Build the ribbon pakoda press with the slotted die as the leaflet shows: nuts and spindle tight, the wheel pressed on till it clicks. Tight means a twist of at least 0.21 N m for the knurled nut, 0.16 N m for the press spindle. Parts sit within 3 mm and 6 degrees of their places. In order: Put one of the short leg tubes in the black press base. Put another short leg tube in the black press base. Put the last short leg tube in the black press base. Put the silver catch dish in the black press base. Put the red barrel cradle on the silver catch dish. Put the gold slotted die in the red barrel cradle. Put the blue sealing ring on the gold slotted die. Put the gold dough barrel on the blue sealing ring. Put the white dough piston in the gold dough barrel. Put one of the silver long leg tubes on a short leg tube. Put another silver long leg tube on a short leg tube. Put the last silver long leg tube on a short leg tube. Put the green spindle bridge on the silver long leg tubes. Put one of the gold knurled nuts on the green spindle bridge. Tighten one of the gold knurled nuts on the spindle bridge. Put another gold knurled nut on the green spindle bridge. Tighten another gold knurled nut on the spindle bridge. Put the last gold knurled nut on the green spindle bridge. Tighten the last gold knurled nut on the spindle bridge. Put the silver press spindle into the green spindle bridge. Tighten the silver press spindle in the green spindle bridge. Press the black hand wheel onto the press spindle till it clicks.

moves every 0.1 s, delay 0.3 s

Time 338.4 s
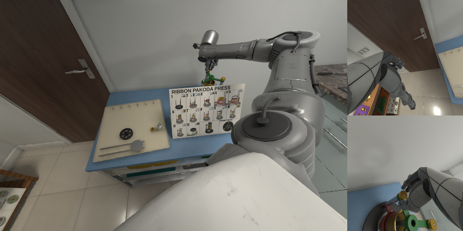C550 R557604444502600499549500587034t514526634i525576636m507576635r489543571e599536348 L356543295500600500558500418104t509510633i525388635m507387635r489387631e347547208 E465550

R501497499501456502500t501504500i500495500m500495500
R501498500501460502500t501503500i500494500m500495500
R501498500500462501500t500503501i500499500m500499500
R500497499500462501500t500503500
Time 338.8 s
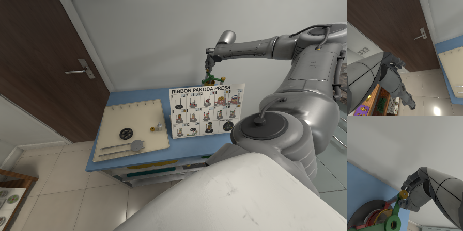C550 R558604444502600499476502597026t515529634i525572636m507571635r489543571e604531343 L356543296500600500558500418104t509510633i525388635m507387635r489387631e347547208 E465550

R499498498500461501500t500502499i500496499m500498499
R499498498500470501500t500506498i499493498m500495498r500500498
R500498498500500500500t500509497i499491498m500493498r500500497
R501498498499528499500t500509498i499493498m500496499
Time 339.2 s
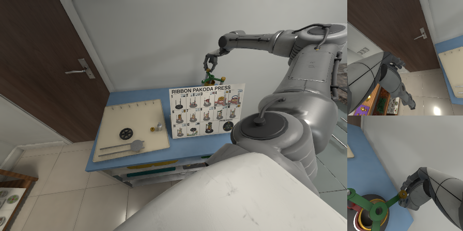C550 R558603444501600500427501569023t515531635i526571636m507569636r489543571e600536347 L356543296500600500558500418104t509510633i525388635m507387635r489387631e347547208 E465550

R501497497500539499500t500507499i499495499m500498500r500500497
R500498497501539500500t500507498i499494498m499497498r500500497
R499498497501538500500t500509498i499493498m499495498
R499498498501540500500t500508498r500501497
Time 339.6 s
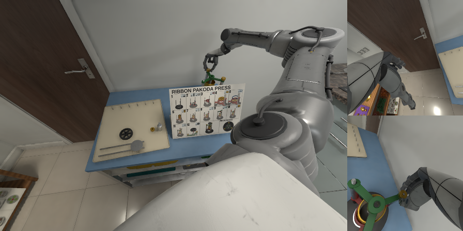C550 R558604444501600499434502575020t516532634i526569636m507567635r489543568e603533344 L356543295500600500558500418104t509510633i525388635m507387635r489387631e347547207 E465550

R499498498502543500500t500508498r500501497
R499498498502547500500t500509497e488509513
R499498499501551499500t500509497r500501497
R498498499501554499500t500509497
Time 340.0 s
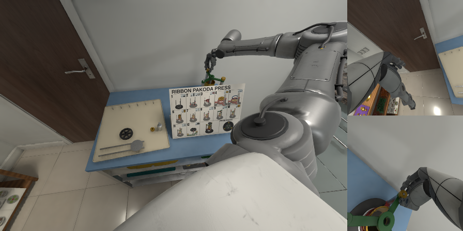C550 R558604444500600498486502599019t516532634i526569636m506567635r489544564e604532343 L356543295500600500558500418104t509510633i525388635m507387635r489387631e347547208 E465550

R498498500501555499500t500509497r500501498e463518530
R498498500501555499500t500510497m500498499r500502499
R499498499500556498500t500510498
R500498499500556498500t500506498i499497499m500498499r500501500
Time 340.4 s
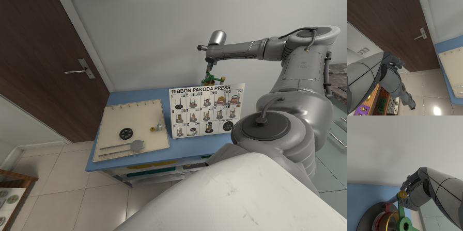C550 R558604444499600499558501582020t515531634i527568635m506566635r489545561e594537352 L356543296500600500558500418104t509510633i525388635m507387635r489387631e347547208 E465550

R500498499500555498500t500502500i500499500m500499500r500499500
R499498499499547498500t500501500i500501500m500499500e442514522 Le499501502
R499498498499526498500t500499500i500502500m500499500
Ri500502500m500500499
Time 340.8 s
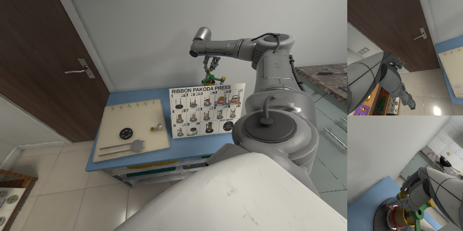C550 R558603444499600500599501515021t515530634i526566635m506568635r489547560e574545363 L356542295500600500558500418104t509510633i525388635m507387635r489387631e347546208 E465550

Rt500499500i500502500m500500499
Rt499497500i500504500m500504499
Rt499496500i500506500m500507500r500498505
Rt499496500r500499506
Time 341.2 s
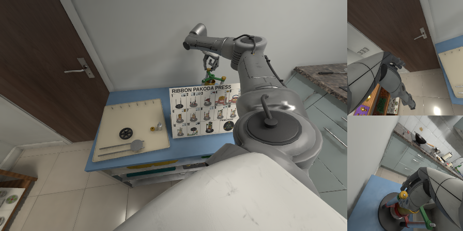C550 R558602444500600499598500482023t515529634i526569635m506568635r489546560e566546366 L357542295500600500558500418104t509510633i525388635m507387635r489387631e347545208 E465550

R500499499501499500500t500498500i499503500r500499506
R501499498501482500500t500501500r500499506
R501498498500461500500t500501500r500499505
R502498498500449500500
